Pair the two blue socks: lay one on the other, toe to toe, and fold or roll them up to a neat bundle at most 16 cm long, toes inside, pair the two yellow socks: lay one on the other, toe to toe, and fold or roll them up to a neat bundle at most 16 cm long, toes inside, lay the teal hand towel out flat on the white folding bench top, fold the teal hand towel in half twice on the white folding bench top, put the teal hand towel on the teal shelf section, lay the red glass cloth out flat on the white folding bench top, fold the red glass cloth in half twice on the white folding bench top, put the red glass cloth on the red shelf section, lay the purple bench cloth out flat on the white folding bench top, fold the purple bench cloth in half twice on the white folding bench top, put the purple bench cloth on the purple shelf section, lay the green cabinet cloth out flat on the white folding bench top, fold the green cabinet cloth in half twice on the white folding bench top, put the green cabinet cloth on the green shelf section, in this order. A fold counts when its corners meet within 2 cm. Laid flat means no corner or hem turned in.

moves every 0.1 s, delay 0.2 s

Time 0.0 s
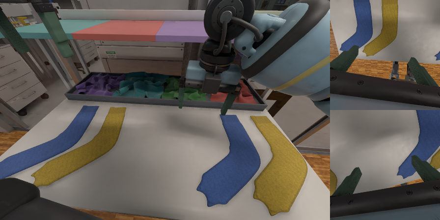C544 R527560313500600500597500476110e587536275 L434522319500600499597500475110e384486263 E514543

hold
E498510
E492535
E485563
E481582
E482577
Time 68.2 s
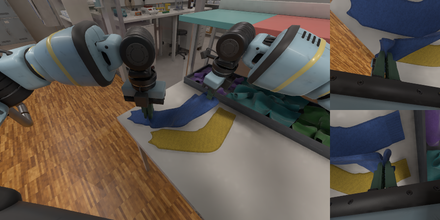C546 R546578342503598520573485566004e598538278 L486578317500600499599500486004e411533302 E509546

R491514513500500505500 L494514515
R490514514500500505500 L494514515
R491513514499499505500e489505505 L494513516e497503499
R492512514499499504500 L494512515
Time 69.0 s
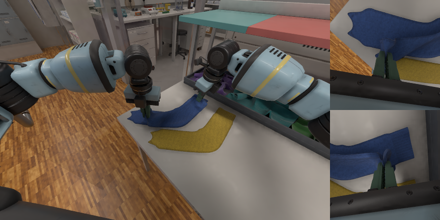C546 R539590353490598517574495568004e591545281 L482590328500600499599500486004e409539302 E509546

R496508511 L495508510
R497507509500500501500 L496507509
R496506507499500501500 L497507508
R497506506499500501500 L498506507
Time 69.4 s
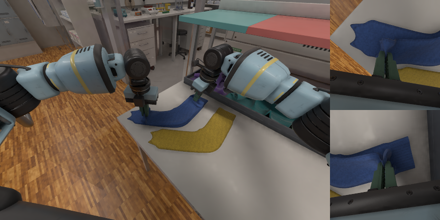C546 R537594358488598516573498568004e585547283 L479593333500600499599500486004e409541302 E509546

R497505506 L498505506
R499504505 L499504504
R499503503500500501500 L499502502
L499501501
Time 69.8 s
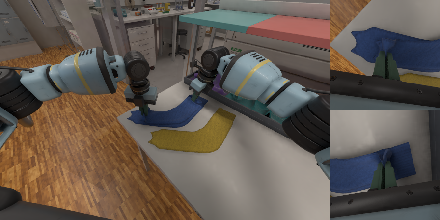C546 R536596361487598515573500568004e580548284 L478596336500600499599500486004e409542302 E509546

hold
hold
hold
R501501499 L500502500
R501502498 L500503499
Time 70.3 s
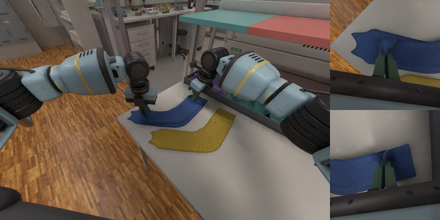C546 R536597361486598515573500568004e580548284 L478596337500600499599500486004e409543302 E509546

R502504498 L501505498
R503505497 L501507498
R503505497 L501507498
R502504498 L501504499
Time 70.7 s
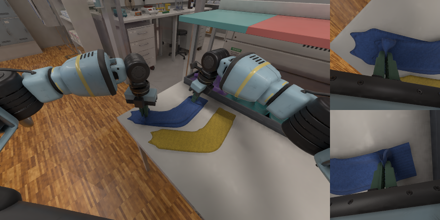C546 R537598360486598515574500568004e581549284 L478598336500600499599500486004e409543302 E509546

L500502500
L500501500
hold
hold
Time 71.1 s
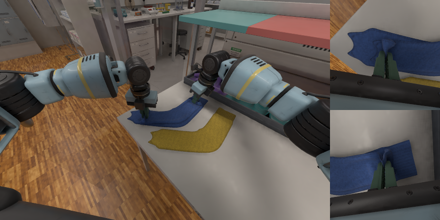C546 R537599360486598515573500568004e582550283 L479600336500600499599500486004e409544302 E509546

R501501501500500500514 L499500500500500500515
R502502502500500500511 L497500500500500500510
R503502502 L496500501
R503500502500500500504 L497500501500500500507
R503500503 L497500500
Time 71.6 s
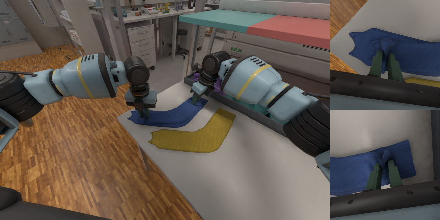C546 R538599360486598515573500568015e582550284 L478600336500600499599500486014e409544302 E509546

R503500503500500500509 L496500500500500500508
R502500502 L496500501
R502500502500500500507 L496500501500500500507
R503500503 L497500500
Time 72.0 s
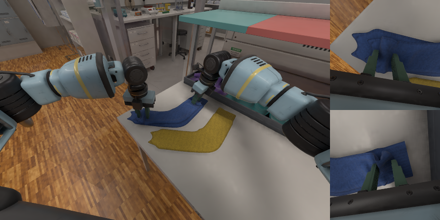C546 R539599361486598515573500568029e582550284 L476600336500600499599500486029e407544301 E509546

R503500503500500500507 L497500500500500500507
R503500502 L496500501
R502500502500500500507 L496500501500500500507
R503500503 L497500500
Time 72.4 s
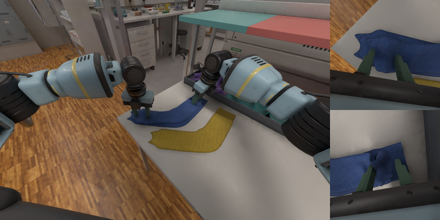C546 R540599362486598515573500568043e581550284 L475600336500600499599500486043e406544301 E509546

R502500503 L497500500
hold
hold
hold
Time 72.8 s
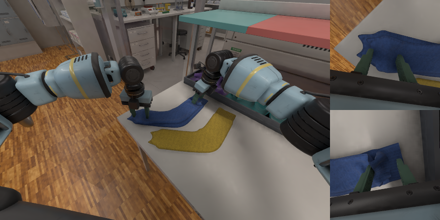C546 R541599363486598515573500568050e580550284 L473600337500600499599500486050e405545300 E509546

R500495500500500500495
R500490500500500500490
R499486499
R498487498500500499495
R496492497
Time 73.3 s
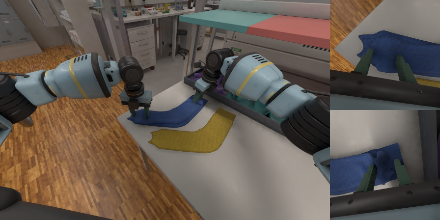C546 R541597363486598515573500568040e580549284 L473600337500600499599500486050e405545300 E509546

R494498496500500500494
R493501494
R492501493500500500495
R492501493e503498499
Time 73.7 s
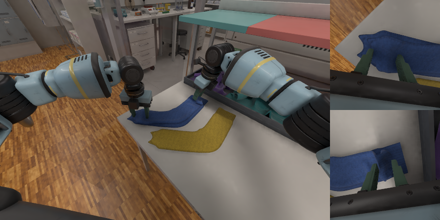C546 R539594362486598515573500568029e581547284 L473600337500600499599500486050e405545300 E509546

R495502495e502498500
R498503498
R500506499 L500501500
R500506500
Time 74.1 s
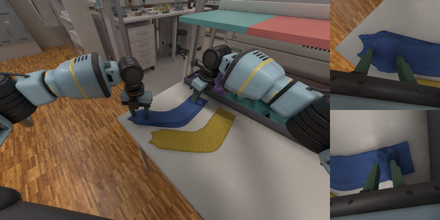C546 R537594360486598515573499568024e582547284 L473600337500600499599500486050e405545300 E509546

R500508500
R500507500
R500505500
R500503500
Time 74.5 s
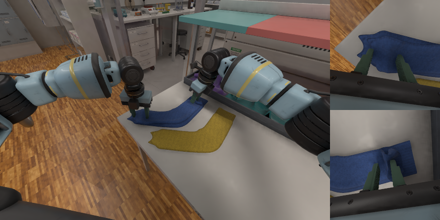C546 R536597359486598515573500568024e582549284 L473600337500600499599500486050e405545300 E509546

hold
hold
hold
R501500501500500500506
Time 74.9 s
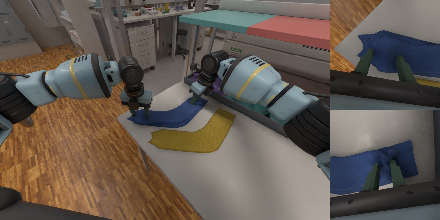C546 R536599359486598515573500568024e582550284 L473600337500600499599500486050e405545300 E509546

R502501502500500500511
R502501503
R502500503500500500506
R502500502
R502500502500500500505
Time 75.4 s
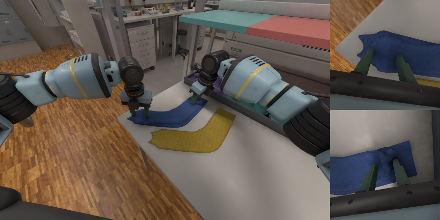C546 R537599360486598515573500568035e582550284 L473600337500600499599500486050e405545300 E509546

R503501502
R502501503500500500506
R502501503
R502501502500500500506
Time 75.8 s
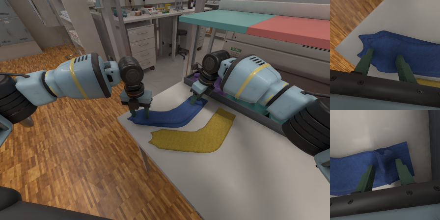C546 R538599361486598515573500568046e581549284 L473600337500600499599500486050e405545300 E509546

R502500502
R503500502500500500506
R502500503
R503501503500500500506
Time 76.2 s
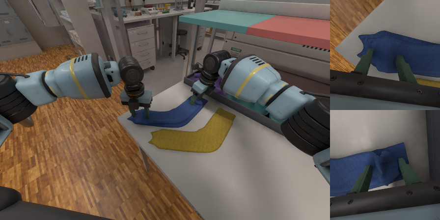C546 R539599362486598515573500568058e580550284 L473600337500600499599500486050e405545300 E509546

R502501502
R503501502
hold
hold
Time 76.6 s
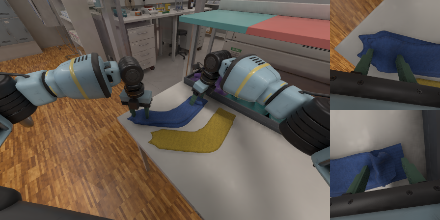C546 R540600363486598515573500568070e580549284 L473600337500600499599500486050e405545300 E509546

hold
R499498501500500500496
R499497502500500500488
R500497502
